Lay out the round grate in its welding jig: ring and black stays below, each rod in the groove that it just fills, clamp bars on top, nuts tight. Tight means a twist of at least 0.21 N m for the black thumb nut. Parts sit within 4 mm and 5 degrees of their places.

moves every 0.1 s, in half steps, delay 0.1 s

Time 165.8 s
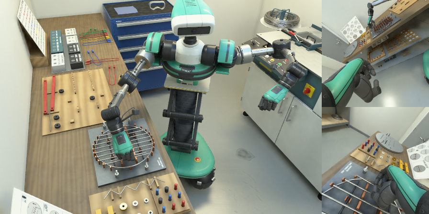C539 R471731441519598510533503406000t518538606i519553608m507544567r490541559l479540554e460695540 L629702494500600500586500551005t518468606i518439608m506456574r490459566l478461559e669667584

R504512493500498500500
R507520489500496500500
R506524491500496500500
R503522495500496500500
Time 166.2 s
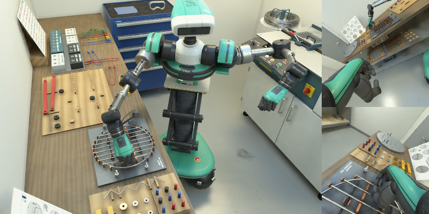C539 R472734439519598510535503406000t518538606i519553608m507544567r490541559l479540554e462694539 L629703494500600500586500551005t518468606i518439608m506456574r490459566l478461559e669667584

R500520498
R500514500
R500508500
R500504500t500501499i500498499m500500501r500500501
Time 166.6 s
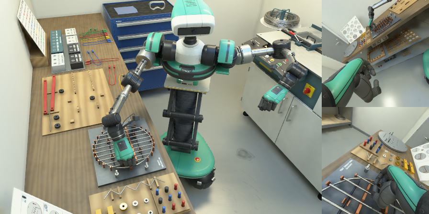C539 R472738439519598511536503407000t518538606i519553608m507544567r490541559l479540554e464693538 L629703494500600500586500551005t518468606i518439608m506456574r490459566l478461559e669667584

Rt500501500i500499500r500500501
R500502500t500499500i500501500m500500499r500500499
Rt500498500i500502500m500500499r500500499
Rt500497500i500503500
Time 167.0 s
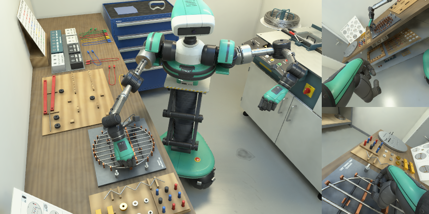C539 R472738439519598511536503407000t518537606i519553608m507544567r490541560l479540554e465693538 L629703494500600500586500551005t518468606i518439608m506456574r490459566l478461559e669667584

Rt500497500
Rt500496500i499506500m500499503r500500502l500500502
Rt500498501m500500505r500498503l500499502
R500500502t500498501r500499503l500499502
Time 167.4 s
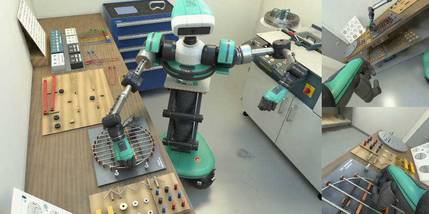C539 R472738439519598511536503407002t518534606i519558608m507543568r490541560l478540555e465693538 L629703494500600500586500551005t518468606i518439608m506456574r490459566l478461559e669667584

Rm500500502l500500502
Rr500501501
hold
hold
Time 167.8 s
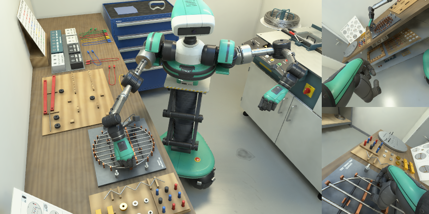C539 R472738439519598511536503407003t518534606i518561608m507543571r490541563l478540557e464693538 L629703494500600500586500551005t518468606i518439608m506456574r490459566l478461559e669667584

R500484500
R498464501500502500500
R486436507498512501500m500500501r500500501
R471420520498524501500t500501500m499500502r500500502l501500501
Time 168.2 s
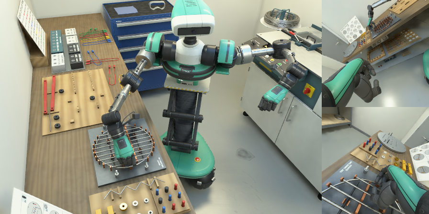C539 R472733439519598510535503406004t518533607i518561608m507543571r490541563l478540557e464693538 L629703494500600500586500551005t518468606i518439608m506456574r490459566l478461559e669667584

R442438538500532502500
R418468551499534504500m500500502
R405490556499534504500r500499501l500499501
R403498556499534504500e433526560
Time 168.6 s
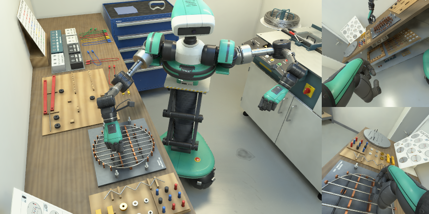C539 R455722449517598503509502400003t518534607i518561608m506543573r490541565l479539559e447702550 L629703494500600500586500551005t518468606i518439608m506456574r490459566l478461559e669667584

R403500556501534504500
R404500558501532504500
R403498557501532504500
R403500556501534504500
